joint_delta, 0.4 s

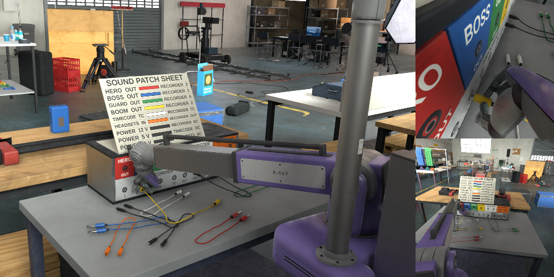R joints -21 82 303 -30 -67 124, 884 238 45, 42 31 -85, 13 -95 -28, 0, tips 17 36 105, 19 58 105, 7 33 70, -8 29 65, -17 31 57. Torso joints 654. Base. Camera -653 910 751, 81 -52 -28, -53 -85 4

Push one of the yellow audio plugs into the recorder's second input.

R502501508501501496501t503519484i504482487m500500500r500500498l501500501
